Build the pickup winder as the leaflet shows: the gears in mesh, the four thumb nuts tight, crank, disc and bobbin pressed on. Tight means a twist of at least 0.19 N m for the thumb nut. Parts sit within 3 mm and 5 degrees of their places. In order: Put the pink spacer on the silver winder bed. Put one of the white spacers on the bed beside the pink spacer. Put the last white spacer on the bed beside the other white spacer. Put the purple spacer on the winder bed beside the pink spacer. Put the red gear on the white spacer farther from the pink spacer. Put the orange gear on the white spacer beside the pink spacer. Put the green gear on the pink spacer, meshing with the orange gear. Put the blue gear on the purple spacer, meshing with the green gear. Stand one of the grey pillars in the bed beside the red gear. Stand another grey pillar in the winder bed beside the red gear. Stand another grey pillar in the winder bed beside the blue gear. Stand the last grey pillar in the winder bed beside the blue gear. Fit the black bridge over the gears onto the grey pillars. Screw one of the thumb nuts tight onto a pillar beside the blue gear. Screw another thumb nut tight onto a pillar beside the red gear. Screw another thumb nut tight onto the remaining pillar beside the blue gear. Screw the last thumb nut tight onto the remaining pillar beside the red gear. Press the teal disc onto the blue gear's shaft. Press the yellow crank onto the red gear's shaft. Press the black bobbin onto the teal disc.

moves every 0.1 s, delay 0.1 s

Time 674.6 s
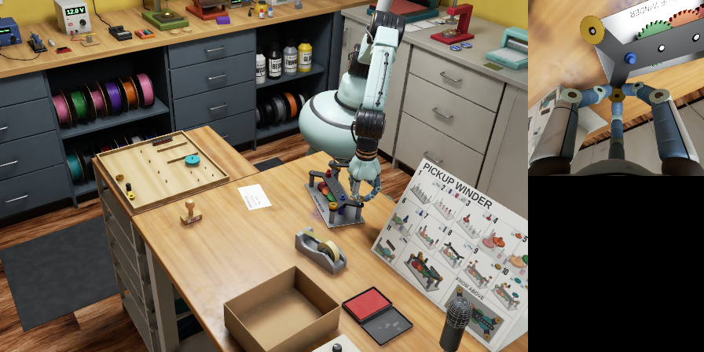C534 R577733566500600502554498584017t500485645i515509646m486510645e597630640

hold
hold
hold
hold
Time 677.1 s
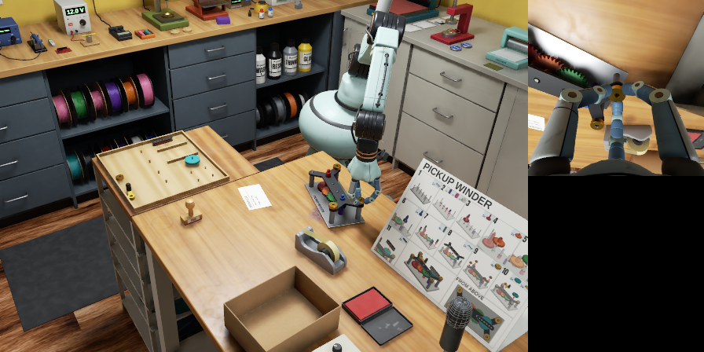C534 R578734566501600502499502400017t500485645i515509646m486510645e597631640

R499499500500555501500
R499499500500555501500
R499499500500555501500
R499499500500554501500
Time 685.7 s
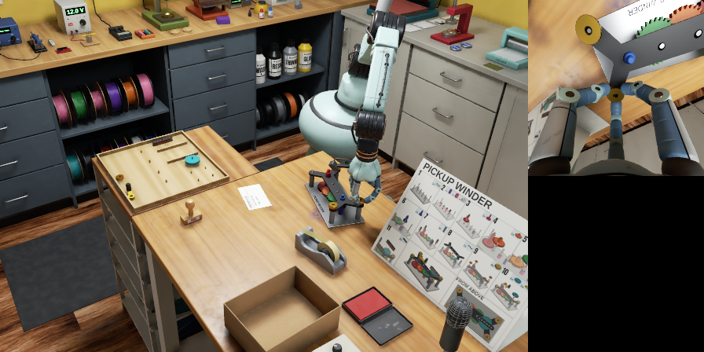C534 R578734566500600502561499580020t500482645i515508646m484510646e597630640

R499500500500546501500t500506498i491497496m510493495
R499500500500551501500t500507497i490496495m511492494
R499500500500552501500t500508497i488495494m513490493
R499500500500551501500t500508496
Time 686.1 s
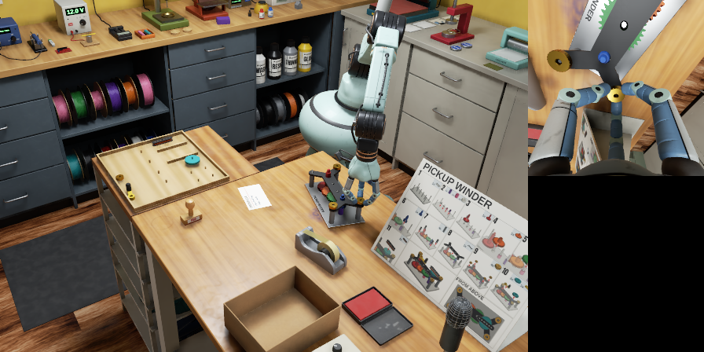C534 R578734566500600501599500515020t500483645i515509646m484510647e597630640

R500500500500551501500i487494494
R500500500500551501500
R499500500500551501500
R499500500500552501500
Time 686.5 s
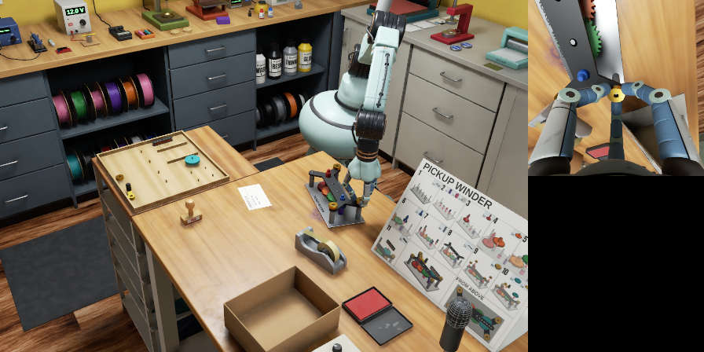C534 R578734566500600501587501451020t500483645i516509646m484510647e597630640

R499500499500552501500
R499500499500552501500
R499500500500552501500
R498500500500551501500
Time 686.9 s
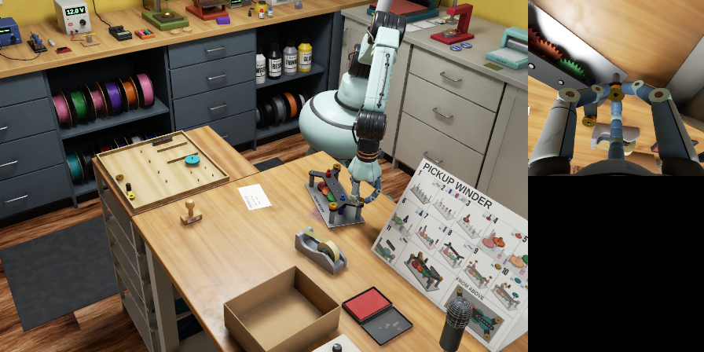C534 R578734566499600502519502402020t500482645i516508646m485510646e597631640

R498500500500552501500
R499500500500552501500
R499500501500551501500i485496493m510490493
R499500501500551501500
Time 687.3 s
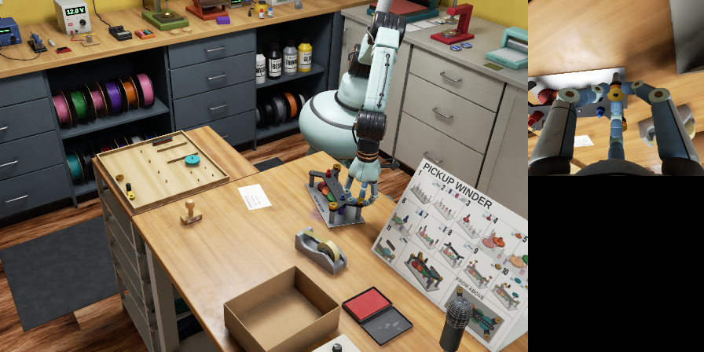C534 R578734566499600502445501416020t500482646i516508646m485509646e597631639

R499500501500552501500
R499500501500552501500
R499500501500552501500
R499499501500552501500
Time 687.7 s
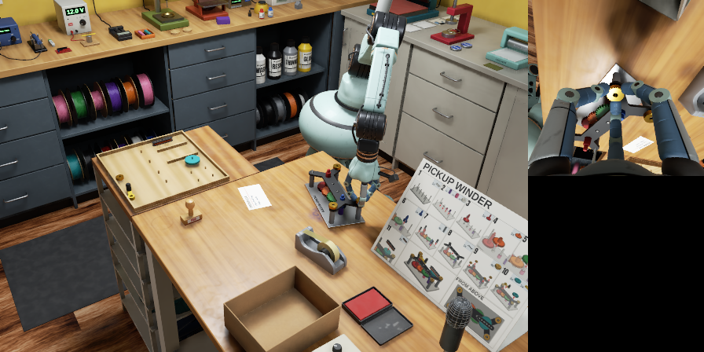C534 R578734566500600502402500478020t500481646i515508646m484508646e597631639

R499499501500551501500
R500500501500552501500
R500500501500552501500t500510496i488496494m512492494
R500499501500551501500
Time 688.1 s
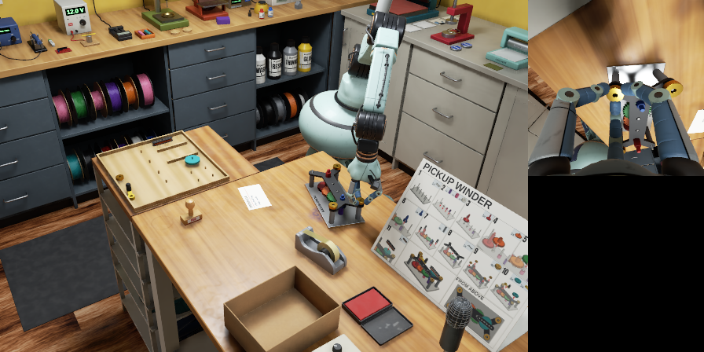C534 R578734566500600502410499544020t500481646i515508645m484508646e597631639

R500499501500551501500
R500500501500551501500
R500500501500549501500
R500499501500540501500
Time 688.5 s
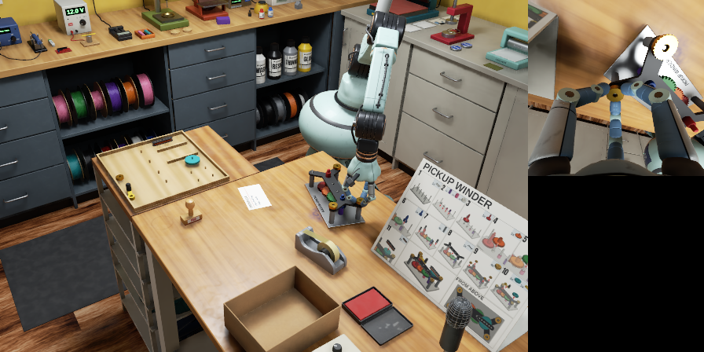C534 R578734566500600502473498596020t500481646i515508645m483508646e597631639

R500499500500530500500
R501500500500516500500
Rt500506498i493498497m509494496
hold
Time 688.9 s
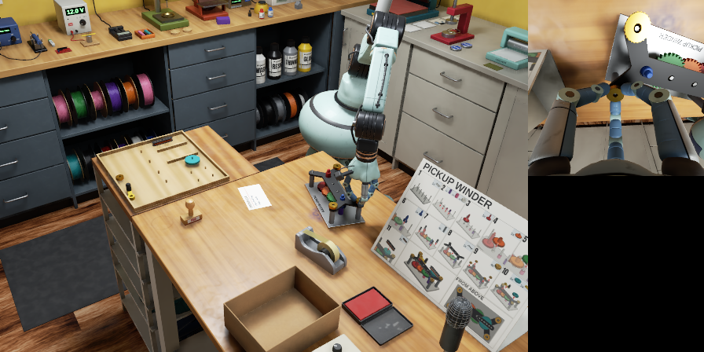C534 R578734566500600502501498600021t500481646i515508646m483509647e597631639

hold
Rt500503499i496498499m505497498
Rt500500499i499500500m500499500
Rt500498500i501501500m498501500
R500500500t500497500i503502500m497502500
Ri502502499
hold
Rt500499500i502501500m498501500
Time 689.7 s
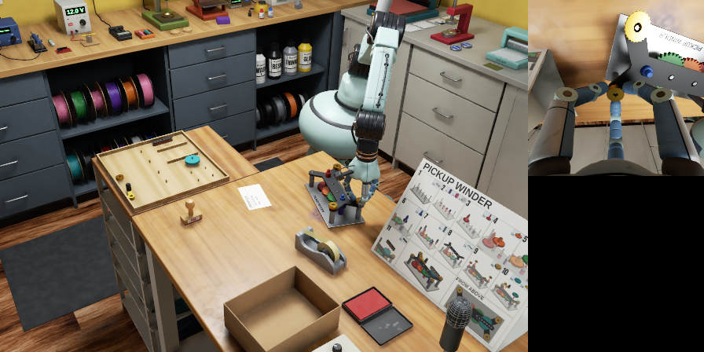C534 R578734566500600502501498600028t500477646i519510645m480511647e597631639

Rt500499500i502501501
Ri502501501
Rm500501500
hold
Rt500499500i501501500
hold
R500500500500495500500
R500500500500484500500
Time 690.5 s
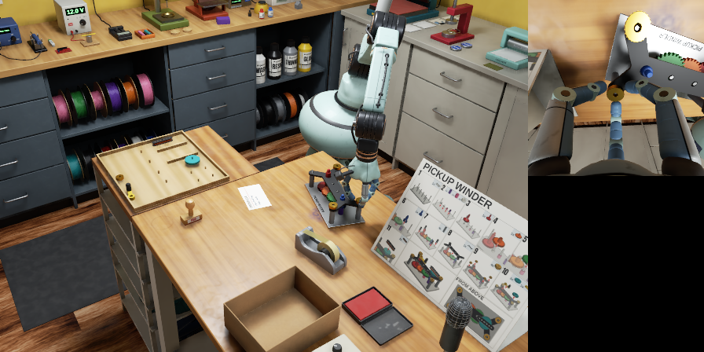C534 R578734566500600502500498600032t500476646i521512646m480512647e597631639

R500500500500471500500
R500500500500459499500
R500500500500451499500
R499500500499449499500
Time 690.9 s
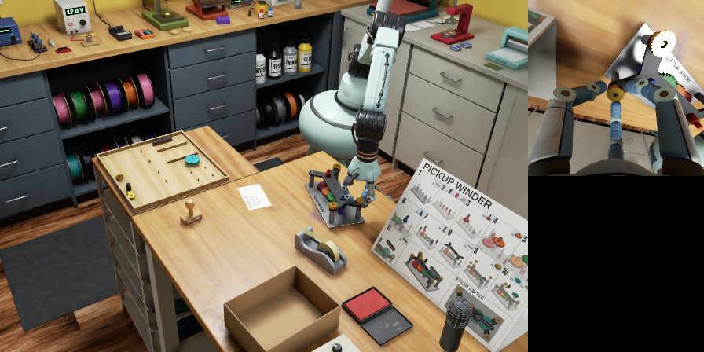C534 R578734566500600502453498588032t500476646i521512646m480512647e597631639

R500500500499449499500
R500500500500449499500
R500500500500449499500
R499500500500449499500
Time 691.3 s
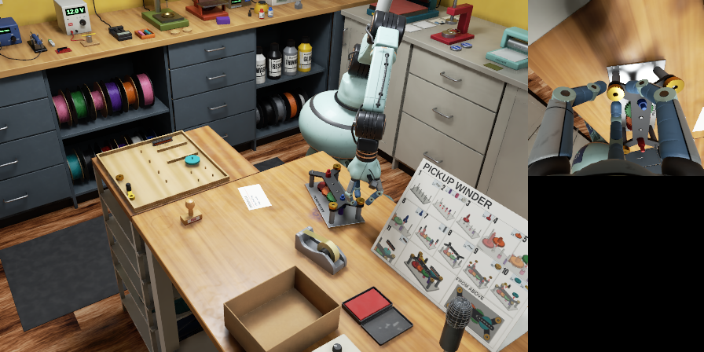C534 R578734566500600501405500531032t500476646i521512646m480512647e597630640

R499499500500449499500
R500500500500449499500
R501500500500448499500
R500500500500448499500
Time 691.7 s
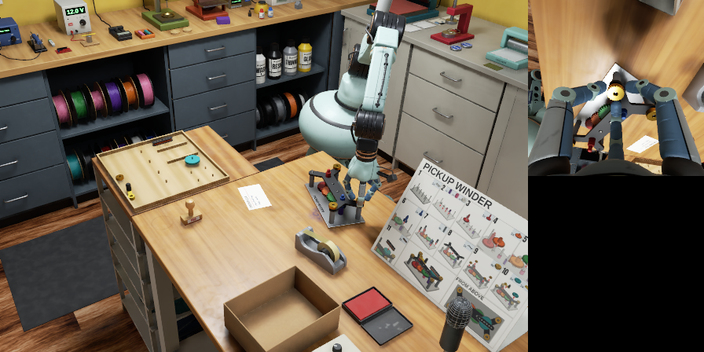C534 R578734566500600502410501456032t500476646i521512646m480512647e597630640

R500500500500449499500
R500500500500449499500
R500500500500449499500
R500500500500449499500
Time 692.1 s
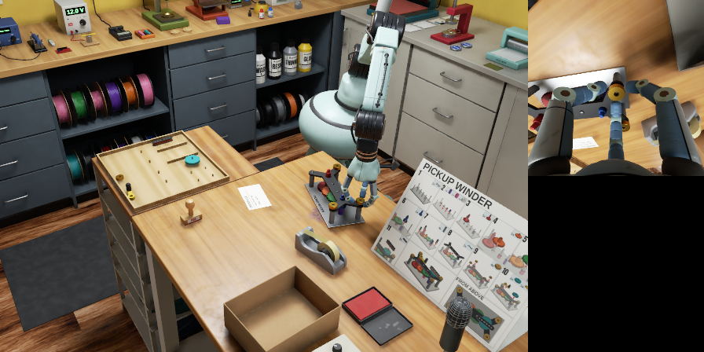C534 R578734566501600502465502406032t500476646i521512646m480512647e597631640

R500500500500449499500
R500500500500449499500
R500500500500449499500
R500500500500449500500
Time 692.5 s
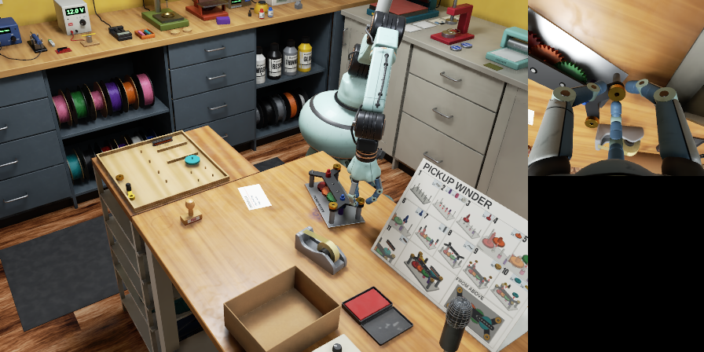C534 R578734566501600502549502413032t500476646i521512646m480512647e597631639

R500500500500449500500
R500500500500448499500
R500500500500449499500
R500501500500449499500
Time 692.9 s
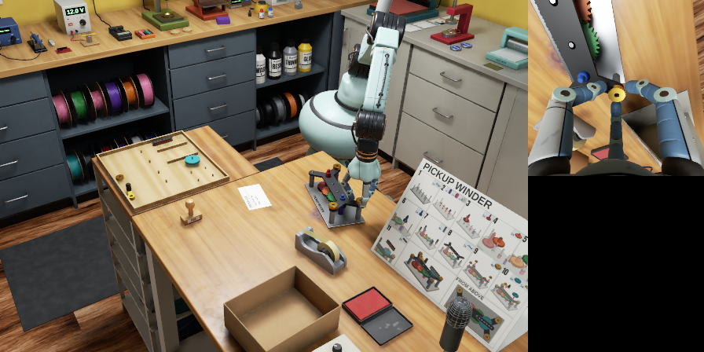C534 R578734566500600502596501472032t500476646i521512646m480512647e597631639

R500500500500449499500
R500500500500449499500
R500500500499449499500
R500500500500450499500
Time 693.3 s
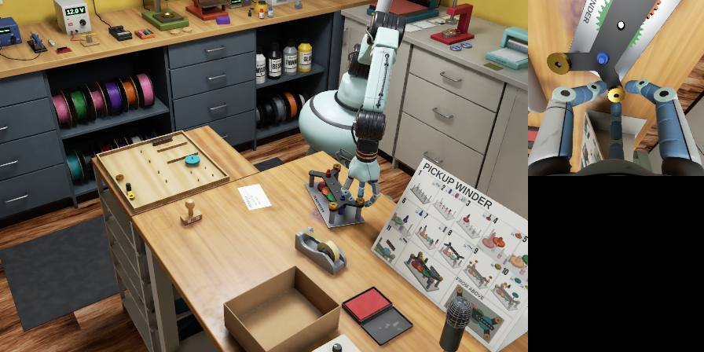C534 R578734566500600502593499538032t500476646i521512646m480512647e597631639

R500500500500455499500
R500500500500465499500
R500500500500478500500
R500500500500490500500
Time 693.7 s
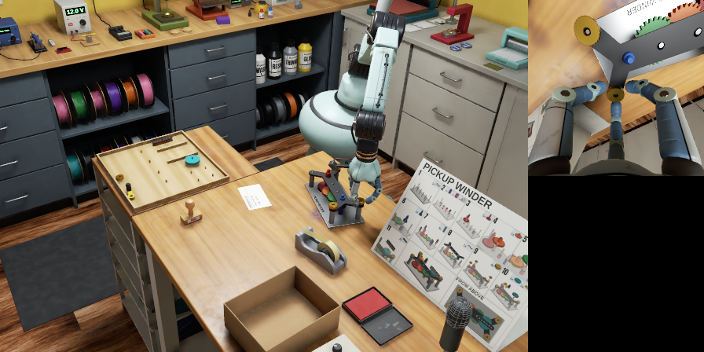C534 R578734566500600502553498585032t500476646i521512646m480512647e597631639

hold
hold
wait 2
Rt500504500i496498500m505497499
hold
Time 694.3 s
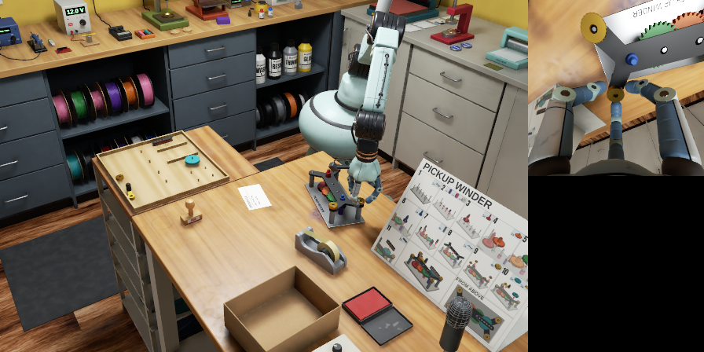C534 R578734566500600502551498586032t500476646i521512646m480512647e597631639

Rt500504500i496498500
Rt500504500i496498500m500499500
Rt500504500i496498500m499500500
Rt500501500i498499499m503498499
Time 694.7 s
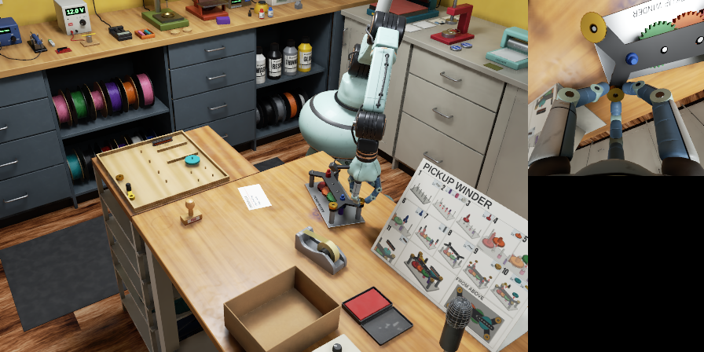C534 R578734566500600502551498586023t500481647i516510647m482511647e597631639

Rt500504498i495496497m509495496
Rt500506496i492495495m512493494
Rt500506497m511494495
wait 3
R500500500500502500500m509495496
R500500500500511500500
R500500500500522501500
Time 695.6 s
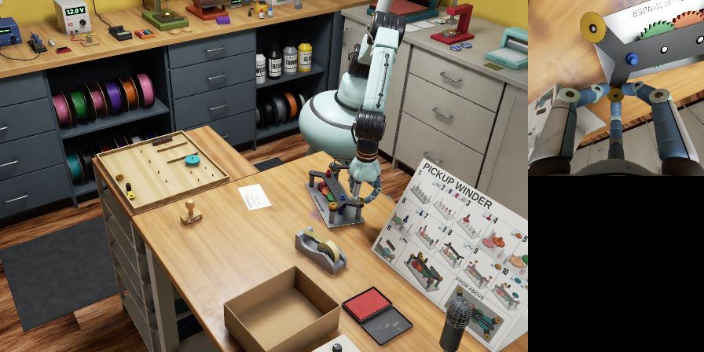C534 R578734566500600502552498585021t500481646i515509646m484510646e597631639

R500500500500535501500
R500500500500545501500
R499500500500550501500t500506497i491497496m509493495
R500499500500551501500t500507497i490496496m510492495
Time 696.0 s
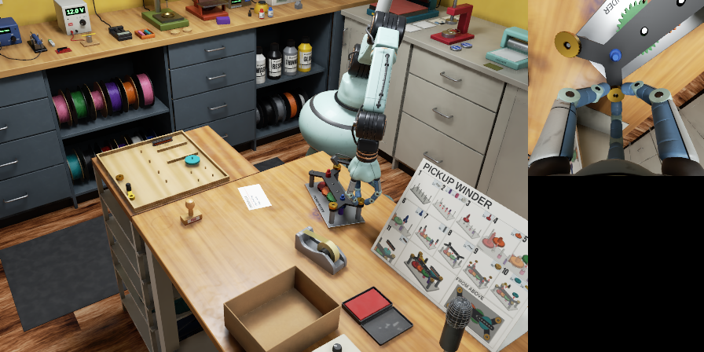C534 R578734566500600502586499550021t500482646i516508646m484510646e597631639

R500499500500552501500t500508497i488495495m512491494
R499500500500551501500t500508496i488495494m512491493
R499500500500552501500
R499499500500551501500t500508496
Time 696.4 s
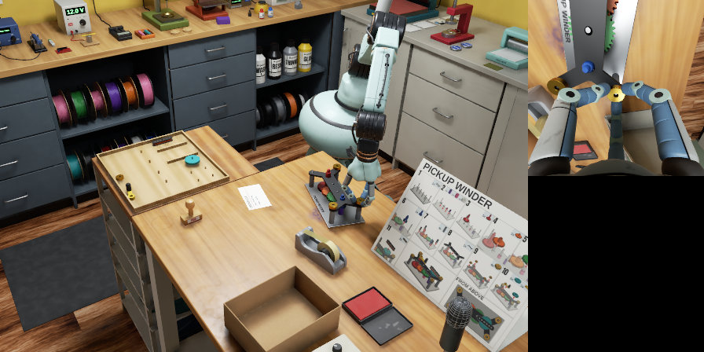C534 R578734566500600502597501477020t500482646i515509646m484510646e597631639

R499499500500551501500
R499499500500551501500
R499499500500552501500
R499499500500551501500
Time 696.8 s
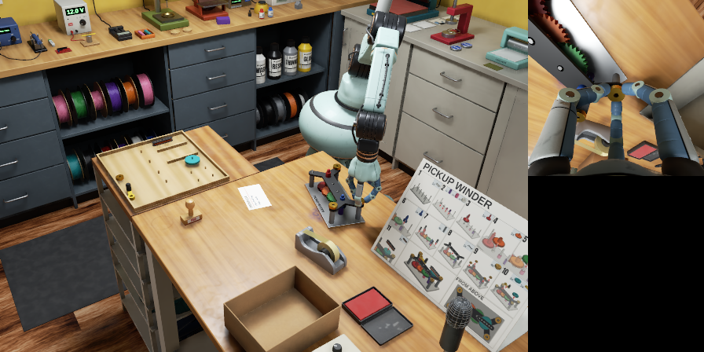C534 R578734566500600502553502415020t500482645i516509646m485510646e597631639

R499499500500552501500
R499499500500550501500
R499499500500551501500
R499499501500551501500
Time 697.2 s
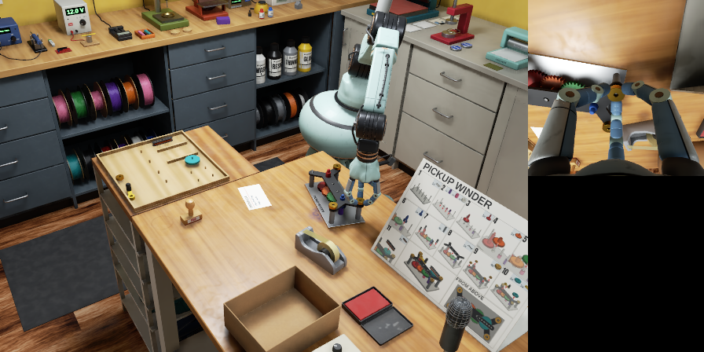C534 R578734566500600502480502402020t500482645i516509646m485510646e597631639

R499499501500551501500
R499499501500551501500
R499499501500551501500
R499498501500551501500
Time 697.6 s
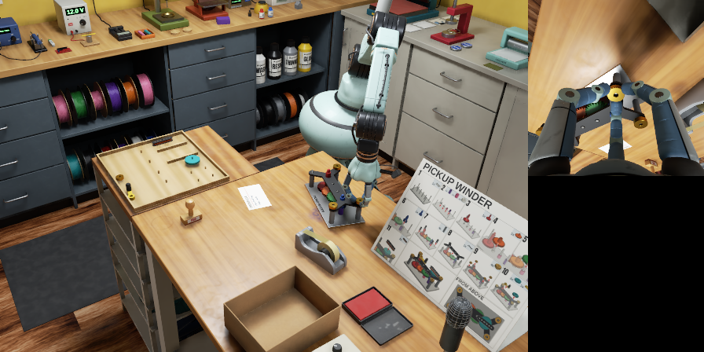C534 R578734566500600502412501452020t500482645i516508646m485510646e597631639

R499499501500551501500i486496494m510491494
R499499501500552501500
R499498501500551501500
R499498501500551501500
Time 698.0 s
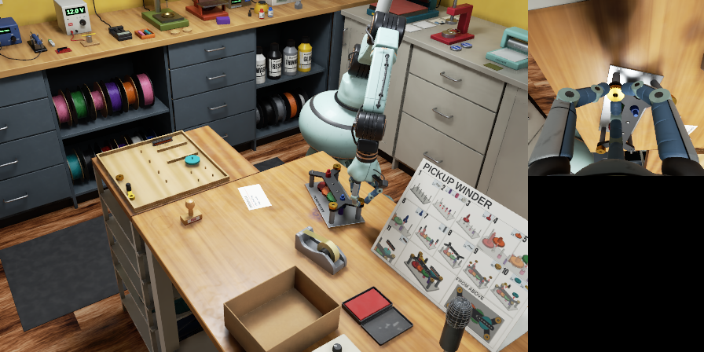C534 R578734566500600502403500526020t500481646i515508646m484509646e597631639

R499499501500551501500
R499499501500551501500t500510496i489496494m512493494
R500498501500551501500
R500499500500550501500
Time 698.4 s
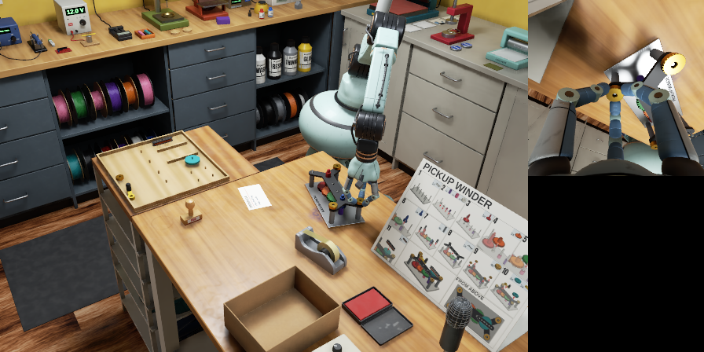C534 R578734566500600502449499586020t500481646i514508645m483508646e597631639

R500499500500540501500
R500499500500529500500
R500499500500516500500t500508497i492496496m511493495
Rt500506498i493497497m509494496
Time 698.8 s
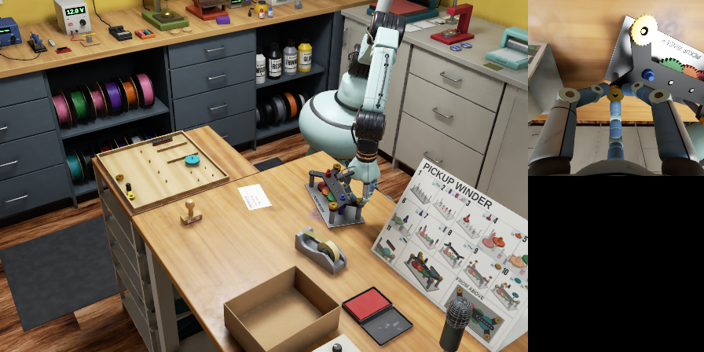C534 R578734566501600502499498600020t500482646i514509645m483509646e597631639

hold
hold
Rt500506497
hold
R499499501
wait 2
Rt500505498i495497498m508496496
Rt500502499i498499499m503499499
Rt500499500i501501500m499501500
Rt500497500i503502500m497501500
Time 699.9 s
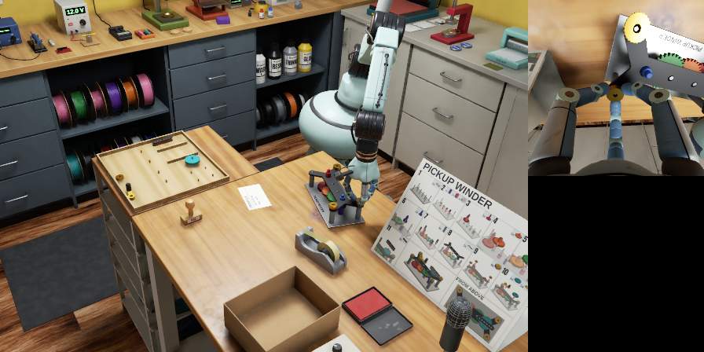C534 R578734566500600502501498600022t500480646i515509646m482509647e597631640

R500499500t500497500m497501500
hold
Ri502501500m499501500
Ri502501500m499501500
Ri502501501m500501500
Rt500499501i502501501
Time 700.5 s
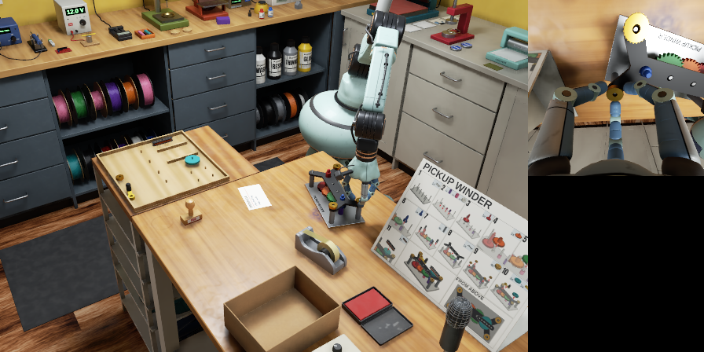C534 R577734566500600502501498600030t500477646i519511646m479511647e597630640

hold
Rt500499500
Ri501500500
R500500500500498500500
R500500500500489500500
R500500500500478500500
R500500500500465499500
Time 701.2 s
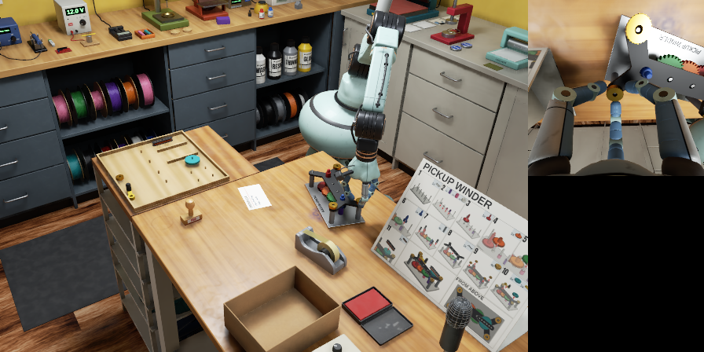C534 R577734566500600502490498599032t500476646i521512647m479511647e597631640

R500500500500455499500
R500500500500450499500
R500500500500448499500
R500500500500449499500
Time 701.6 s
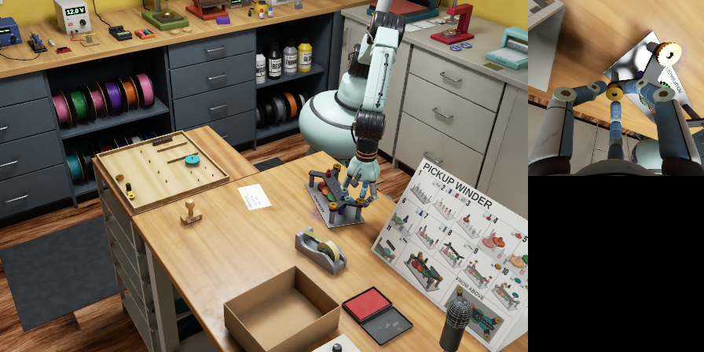C534 R578734566500600502437499578032t500476646i521512647m479511647e597631640

R500500500500450499500
R500500500500449499500
R500500500500448499500
R500500500499450499500
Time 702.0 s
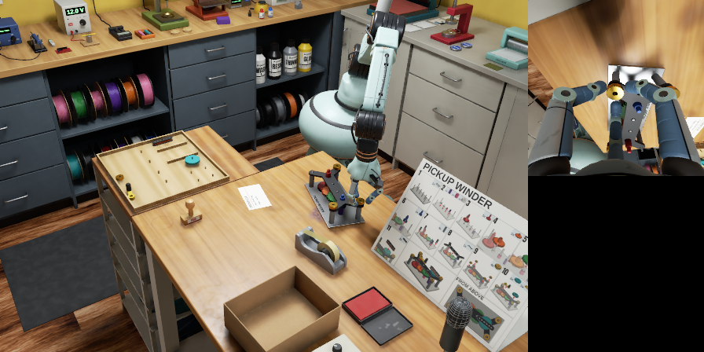C534 R577734566500600502400500503032t500476646i521512647m479512647e597631639

R500500500499449499500
R500500500500449499500
R500500500500449500500
R500500500500450500500
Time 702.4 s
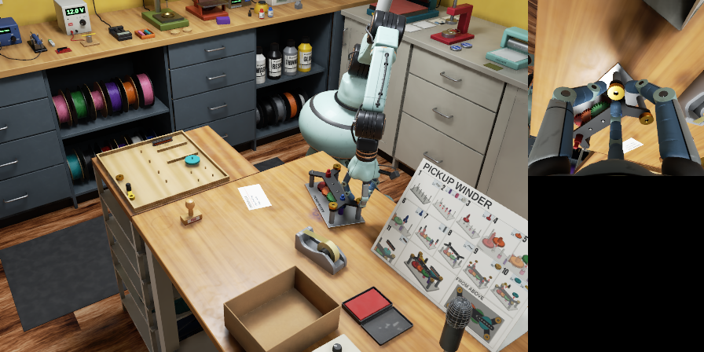C534 R577734566500600501426501432032t500476646i521512647m479512647e597630640

R500500500500449499500
R500500500500449499500
R500500500500449499500
R500500500500449499500
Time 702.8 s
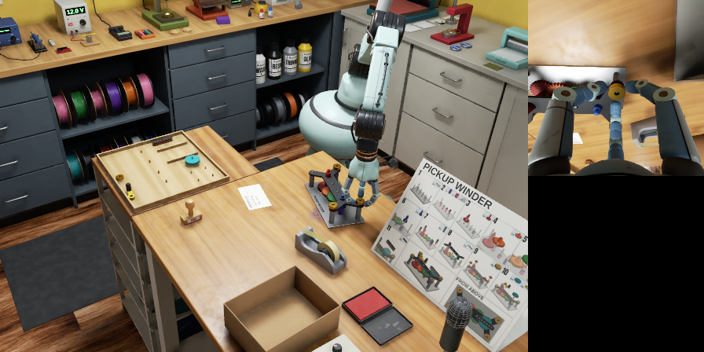C534 R577734566500600501493501400032t500476646i521512647m479512647e597630640

R500500500500449499500
R500500500500449500500
R500500500500449500500
R500500500500448499500
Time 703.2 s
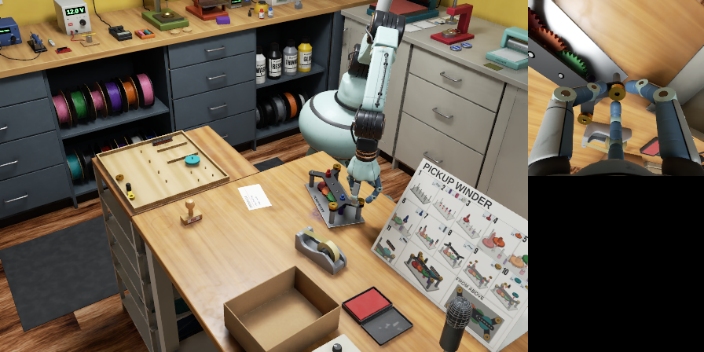C534 R578734566500600501564501423032t500476646i521512647m479512647e597630640

R500500500500448499500
R499500500500449499500
R500500500500450500500
R500500500500449500500
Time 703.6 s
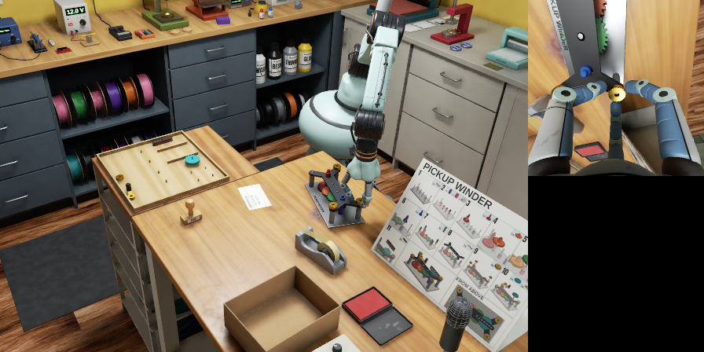C534 R577734566501600501598500481032t500476646i521512647m479512647e597630640

R500500500500448499500
R500500500500449499500
R500500500500451499500
R501500500500459499500
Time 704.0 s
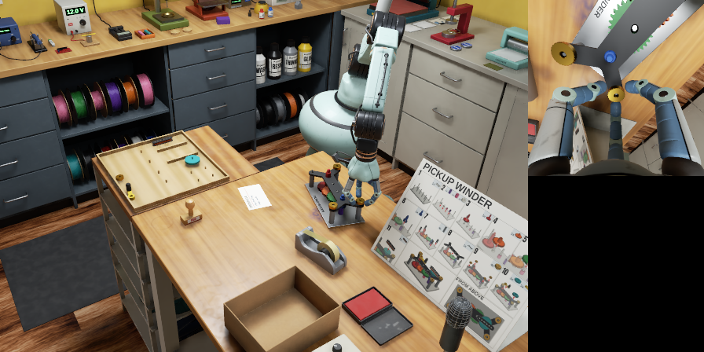C534 R577734566500600502584499554032t500476646i521512647m479512647e597631640

R500500500500470500500
R500500500500484500500
hold
hold
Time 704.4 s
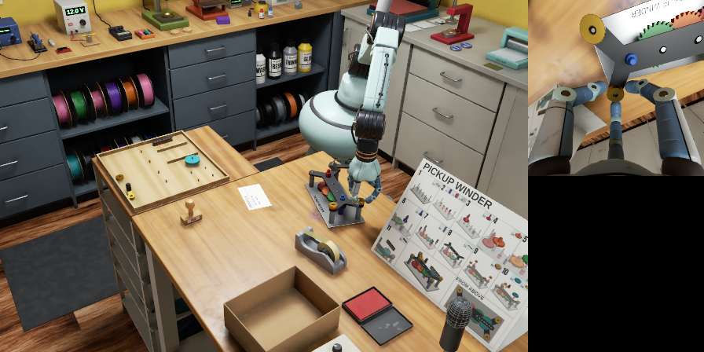C534 R578734566500600502552498586032t500476646i521512647m479512647e597631639

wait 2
Rt500504500i495497500m505497500
hold
Rt500504500m505497500
Rt500504500i496498500m501500499
